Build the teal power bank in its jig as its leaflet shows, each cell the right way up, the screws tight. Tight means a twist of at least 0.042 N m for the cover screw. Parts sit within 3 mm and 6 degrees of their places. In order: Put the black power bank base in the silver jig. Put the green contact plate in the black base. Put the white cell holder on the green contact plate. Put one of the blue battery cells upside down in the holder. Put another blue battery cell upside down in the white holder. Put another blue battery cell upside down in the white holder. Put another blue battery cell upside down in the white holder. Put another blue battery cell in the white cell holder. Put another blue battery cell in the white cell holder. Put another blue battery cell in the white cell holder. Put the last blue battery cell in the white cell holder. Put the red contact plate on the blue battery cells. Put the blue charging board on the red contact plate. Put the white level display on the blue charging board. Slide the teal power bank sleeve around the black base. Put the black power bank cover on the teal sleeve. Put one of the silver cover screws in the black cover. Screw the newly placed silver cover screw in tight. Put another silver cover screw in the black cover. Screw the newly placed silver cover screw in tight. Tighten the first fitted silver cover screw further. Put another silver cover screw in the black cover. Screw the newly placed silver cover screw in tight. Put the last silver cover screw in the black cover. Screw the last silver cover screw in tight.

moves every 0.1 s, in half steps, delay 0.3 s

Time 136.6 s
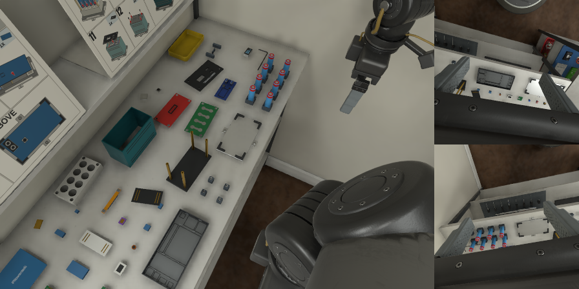C559 R576627358500600500457500410110e631529362 L523619265500600500457500410110e495529213

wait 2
R500500500500498500500
R502500501499496502500
R505500503499492502500
R507500502499488504500
R507502504497486505500e521506500
R507502504497482505500
R507504504498478507500
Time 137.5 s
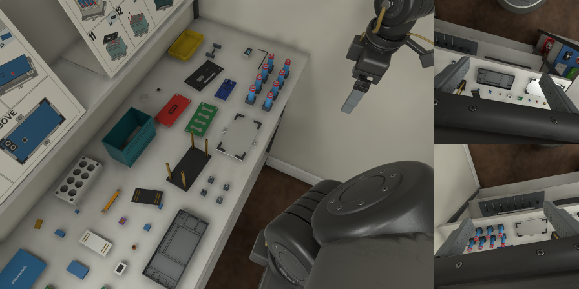C559 R576627359499600499460499408110e633529362 L523619265500600500457500410110e495529213

R507506502496474509500e537522500
R509508502497472511500
R509508502497468511500
R506510498496464514500e538530503
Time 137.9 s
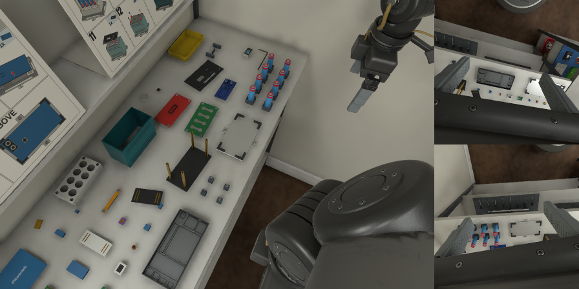C559 R578627360495600497472496404110e638532362 L523619265500600500457500410110e495529213

R501514496496460516500
R498516492499456519500
R495520489499452519500
R490520486500448523500e531554506
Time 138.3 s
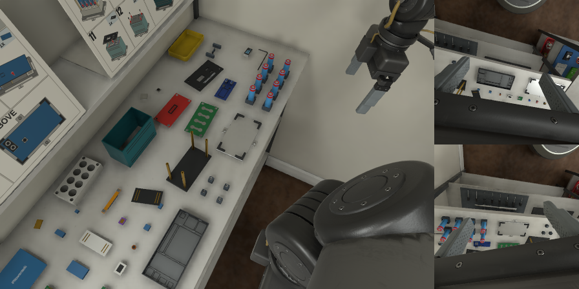C559 R580629360487599492496492400110e646538362 L523619265500600500457500410110e495529213

R482520482501444525500e527562507
R475522478503442526500e521564508
R471522473504438528500e511564509
R464520469507434531500e505564511
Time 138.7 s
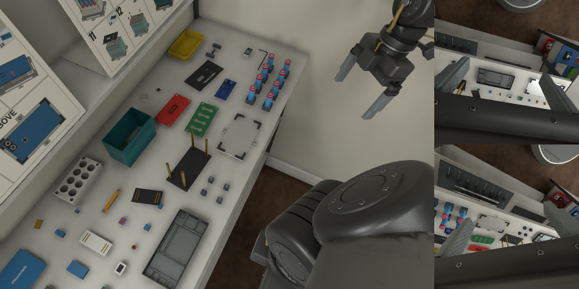C559 R578633358477596485531493405110e653547363 L523619265500600500457500410110e495529213

R457518465510432535500e497564511
R451516460512430536500
R446512457515426539500
R443510454518424541500
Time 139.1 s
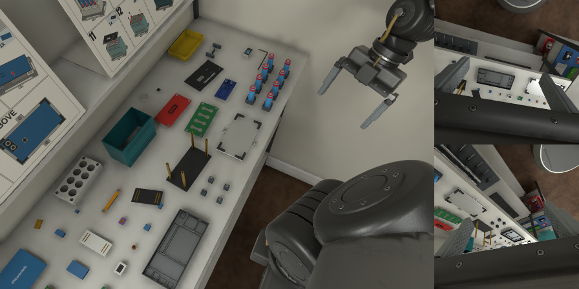C559 R572637353467591475570506429110e656561365 L523619265500600500457500410110e495529213

R438506451520424542500e461558515
R438500449523424543500e454548515
R437498447525422545500e446534515 Le499502498
R440496442528418546500
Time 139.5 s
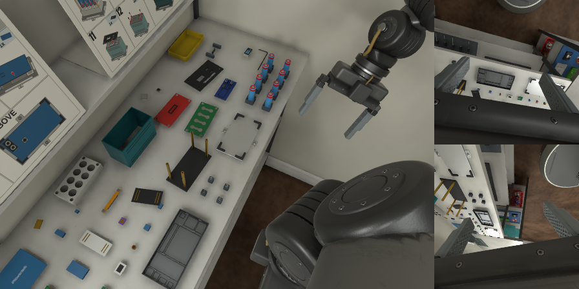C559 R561640344459584464591534475110e652573368 L523619265500600500457500410110e495529213

R442490436530412546500e426518517
R452492435530416539500e420502517
R467504443529426529500e422494512
R477504450531428527500e422488510
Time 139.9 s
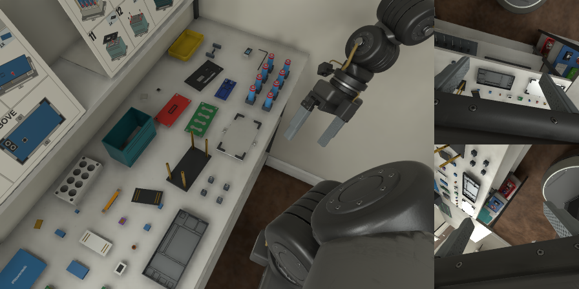C559 R549641333457577454575560530110e641582372 L523620265500600500457500410110e495529213

R485500461529430523500e423474508
R489500468531430520500e424468503
R491498477530432518500e427458500
R494496487532434518500e432450497
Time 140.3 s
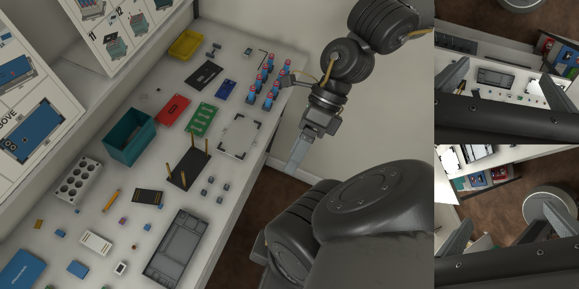C559 R541640321466579448528561574110e624581374 L523619265500600500457500410110e495528213

R499496496532438516500e440444492 Le500498500
R502494506531440512500e445440491
R504492515532442510500e451440487
R502484520529446508500e456434484
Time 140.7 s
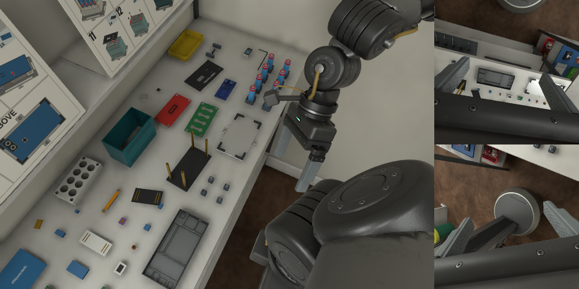C559 R539640316480586453479543588110e609573375 L523619265500600500457500410110e495528213

R505488526528452504500e463438481
R506484529528456502500e469440480
R507482531525460501500e476442480
R507482533523464500500e480444481
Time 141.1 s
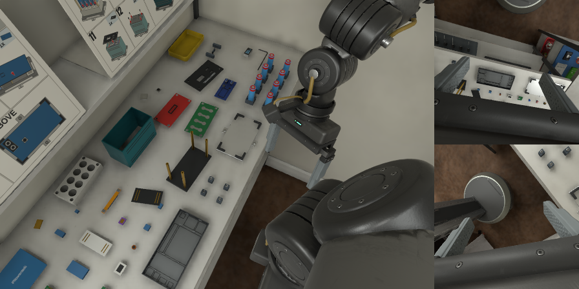C559 R540639319489594467440520578110e599560372 L523619265500600500457500410110e495529213

R507480533523468500500e484448480
R507482531520472498500e488454481
R506482529518476497500
R505482526514480498500e494464485
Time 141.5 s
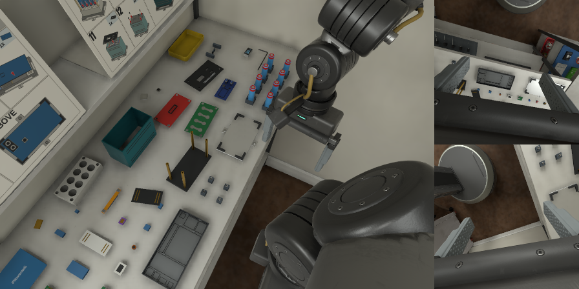C559 R541635325496598483419507559110e594548368 L523619265500600500457500410110e496529213

R506486519512484499500
R505490517510488497500
R503494512506492498500e497484490
R502494506
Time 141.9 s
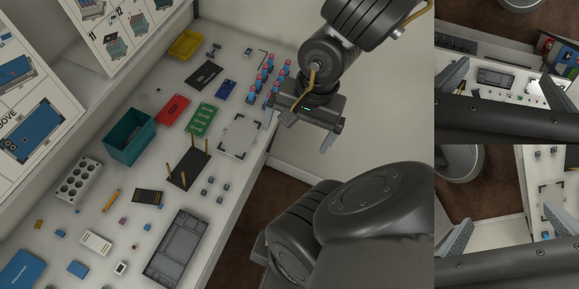C559 R542631332499600495410501544110e592540365 L523619265500600500457500410110e496529213

hold
hold
R500500500502500499500
hold
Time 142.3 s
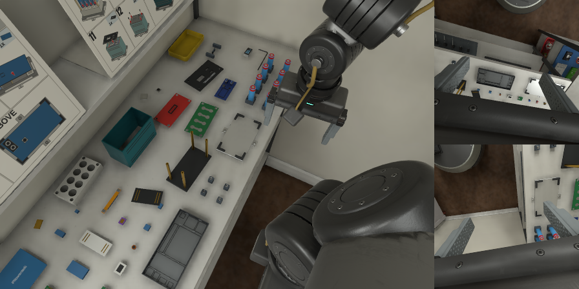C559 R543630334500600499407500538110e592536363 L523619265500600500457500410110e496529213

B500500499
B500500492
B500500479
R502500501 B500500464
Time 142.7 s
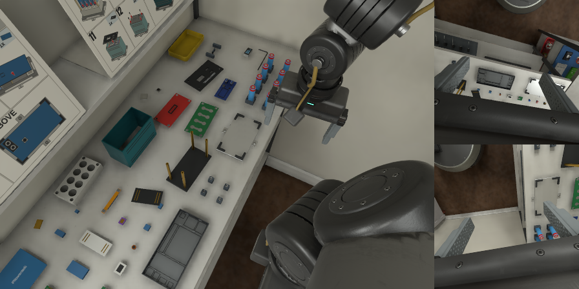C559 R543630334500600500407500538110e591536363 L523619265500600500457500410110e496529213

B500500451
R505500503 B500500440
L505500503 B500500433
R502500499 B500500427
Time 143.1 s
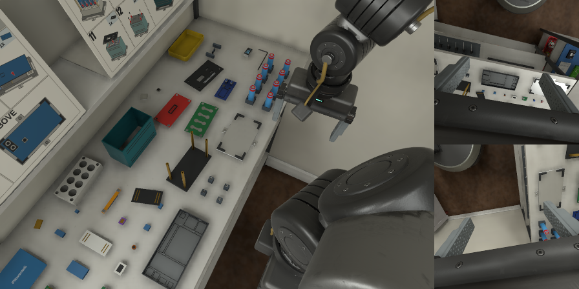C559 R549630337500600500410500543110e600536363 L525619269500600500452500412110e496529219

B500500424
R502500499 B500500424
B500500426
B500500431
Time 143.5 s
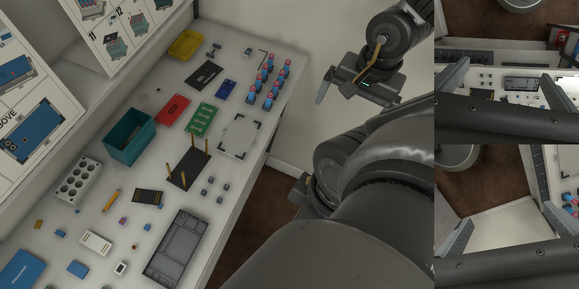C559 R574630346500600500419500559110e629536362 L538619284500600500437500423110e499529240

R499498498 B500500441
L498498499 B500500452
R495498497 B500500465
L495500497 B500500478
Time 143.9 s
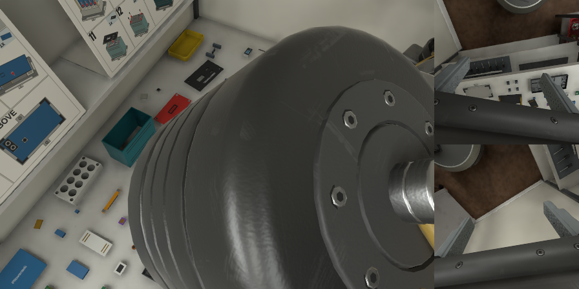C559 R604630350500600500434500575110e660536353 L555619296500600500421500438110e507529262

R496500499 B502500492
R496500501 L496500499 B509500499
R494500502 B522500502
B537500501
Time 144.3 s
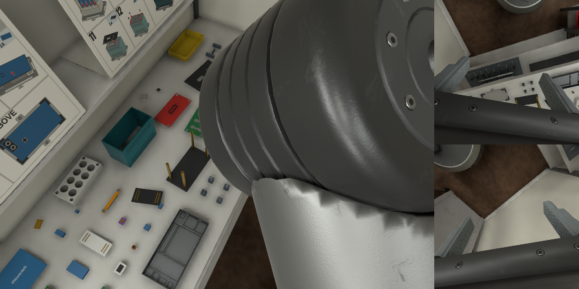C559 R619630349500600500443500582110e675536346 L564619301500600500415500447110e513529273

B549500501
B557500501
B561500501
B562500501
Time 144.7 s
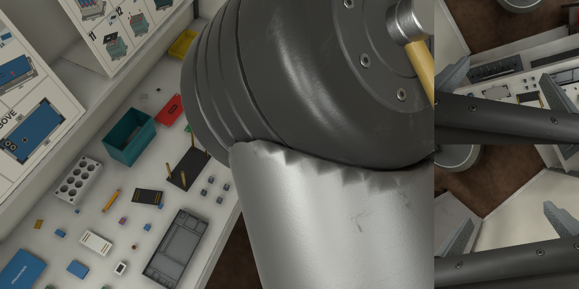C559 R614629355500600501443499582110e670536354 L560618307500600501415500447110e508529280

B559500501
B552500500
B541500500
R503498497 B528500500
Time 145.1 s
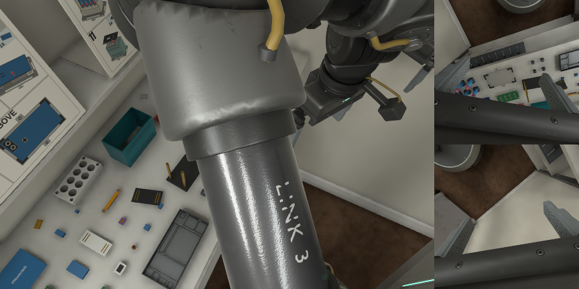C559 R600630377500600500443500582110e657536375 L546619330500600500415500447110e495529301

B514500501
B504500507
B499500520
L500498494 B499500536
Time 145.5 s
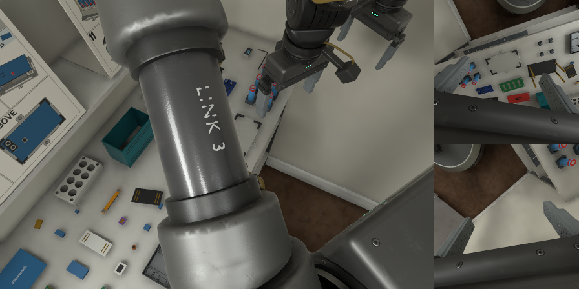C559 R590630393500600500443500582110e647536390 L536620346500600499415500447110e485529316

R494500500 L494502500 B500500551
R490502503 B500500562
L492502500 B500500569
R497498497 B500500572
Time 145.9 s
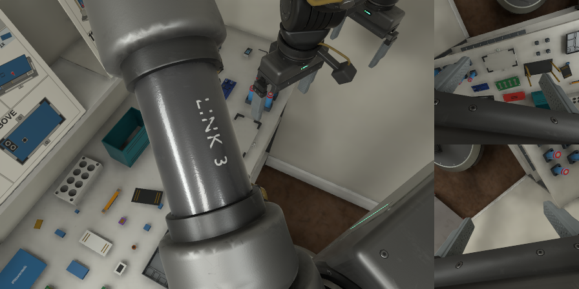C559 R584629393500600500438499579110e640536394 L532619343500600500418500443110e482529312

B500500570
R501498498 B499500561
B500500552
R503502503 B500500537
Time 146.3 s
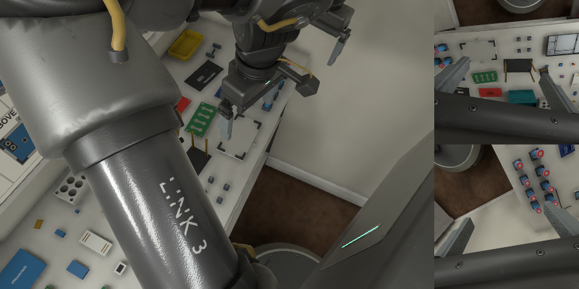C559 R556630392500600500424500565110e611536404 L515619333500600500431500428110e473529292

L503500503 B500500520
R504500501
R506498500 L507498502
hold
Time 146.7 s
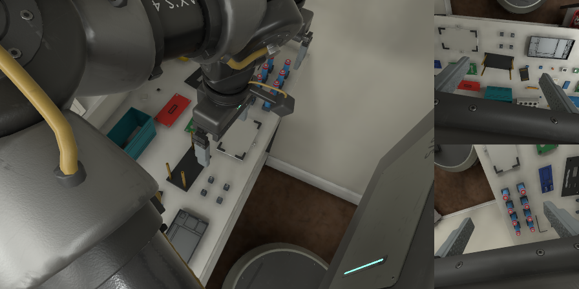C559 R536630387500600500415500553110e589536407 L504619322500600500443500418110e469529276

hold
hold
hold
R500500500
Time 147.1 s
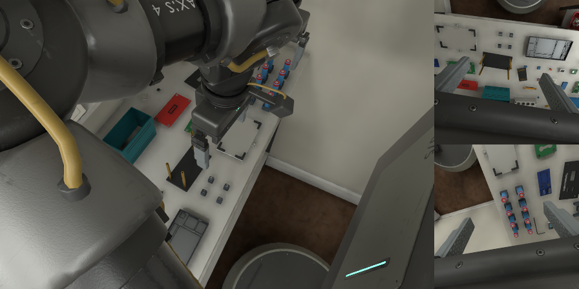C559 R535630387500600500415500552110e587536408 L505619321500600500444500417110e469529275

hold
L500500500
hold
hold
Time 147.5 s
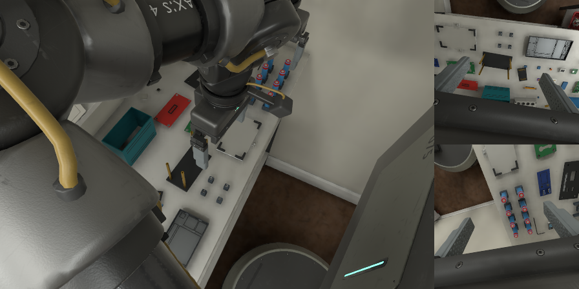C559 R535630387500600500415500552110e588536408 L504619321500600500444500417110e469529275

R496500495 L497500497501498498500
R493502490 L493500491501494496500
R484502482 L487500483502486491500
R474504476500500500497 L479502477502480487496
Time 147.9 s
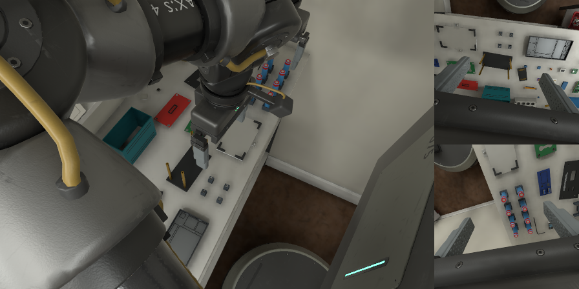C559 R535630387500600500415500552110e588536408 L504619322500600500444500417110e469529275

R466504470500500500507 L472504475506476484500
R461506465500500500505 L469504471505474482494
R460506464 L468504470505472480500
R462508463500500500506 L469502471505470480500
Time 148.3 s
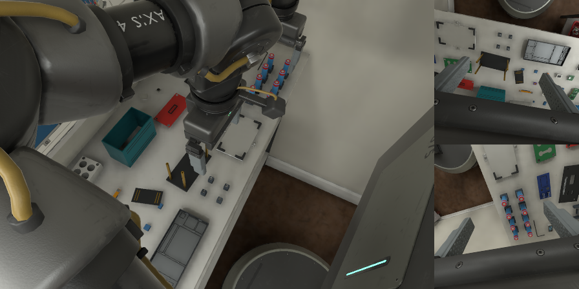C559 R532630384500600500415500552110e583536407 L502619319506600502451504413110e463531270

R463506465 L469502471505470482500
R463506465e450496479 L469500471505472482495
R463506465 L470502469505472480500
R463506465500500500497 L470502467505472480500
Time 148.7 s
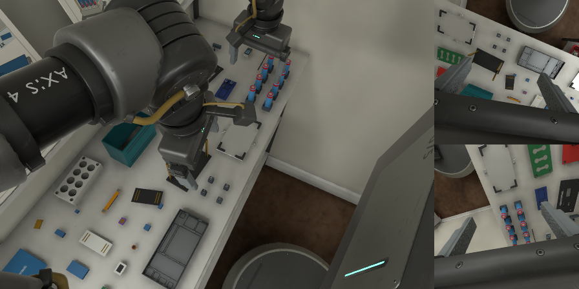C559 R524632377500600500415500552103e572536404 L495620313519598508471513405104e450537256

R462506463 L468504468505470480500
R465508464 L468502470505470482496
R465508464 L469502471505472482500
R467508464501500502497 L469502473505472482500
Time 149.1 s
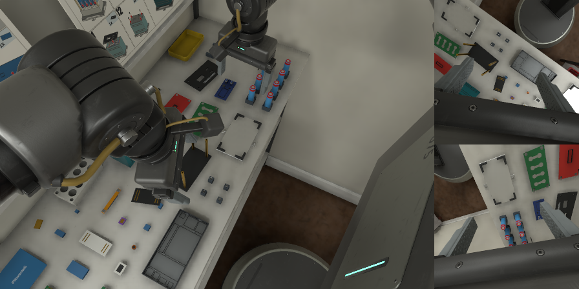C559 R516633369500600500415500552100e562535399 L489620307529594516494519402099e440544241

R467508464501500502507 L468502474505472480500
R465508464e459502472 L468500474505472480496
R465510464 L465500473505472482500
R463508467500500500496 L465502473505470482500
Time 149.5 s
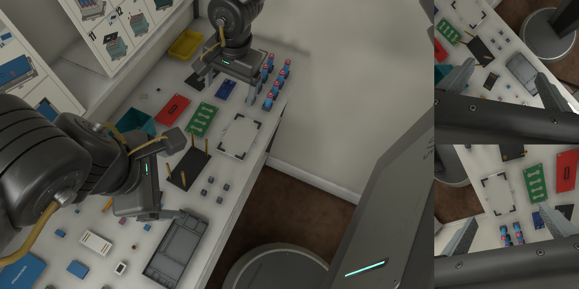C559 R509635362500600501415500552097e552537395 L482621301537589527517522404095e435552224

R463508467 L465502473505470482500
R463506467498500501495 L468500474505470480496
R465508466 L465500473505472480500e509524424
R465508466500500500500 L465500473507472479497
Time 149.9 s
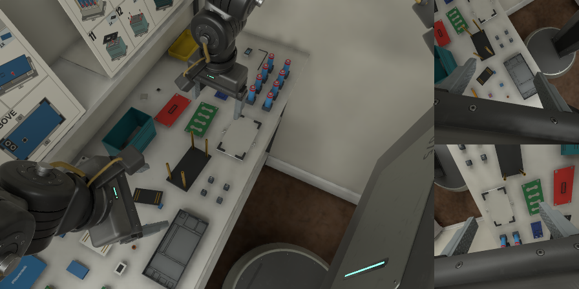C559 R501637355500600501415500552097e543538389 L475621295542582538540522411091e433559207

R468512470 L465500473507472481500
R471518471500500500497 L465500473505470482500
R474526476 L465500473505470482500
R476532482 L465500473505472482496
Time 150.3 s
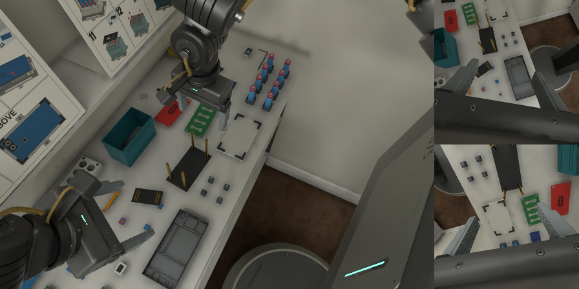C559 R494638348500600500415500552092e536540382 L468621289544574550560517422084e435565191

R479540485 L463500473505472480500
R483544486501500502497 L463500473505472480500
R488544489e480526487 L466502476506474484500
R491536492 L473502479504478486500
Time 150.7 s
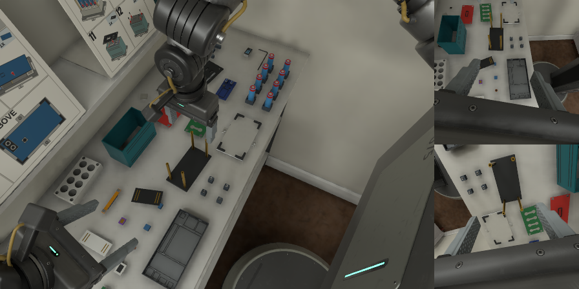C559 R488643342501600500415500552089e529544377 L460621283541566562577511437080e439570177

R494526493 L481500485503484489500
R495516497 L487500491502490493503
R498508501
L500500500500498500497
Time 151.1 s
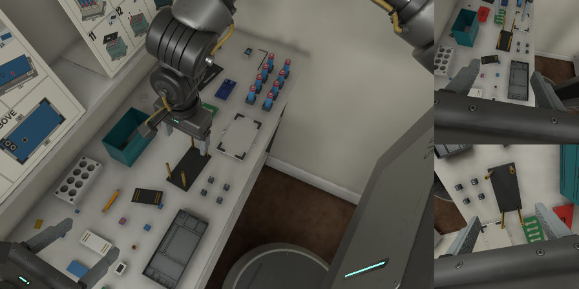C559 R485652340500600500415500552086e525550374 L453622278537559572588502453080e444574167

hold
hold
hold
hold
